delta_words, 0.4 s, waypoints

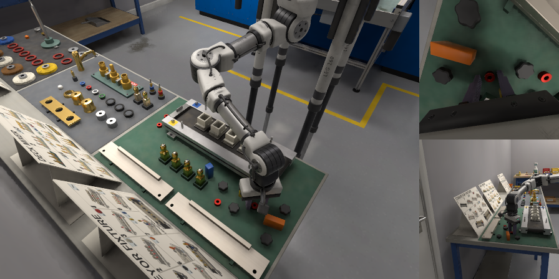R 142 700 379, 0 100 0, -99 0 -12, 36. Base. Camera 715, 0 73 69, 100 0 0

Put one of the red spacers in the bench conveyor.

R right 0 tipaway 0 close 36 B500500500
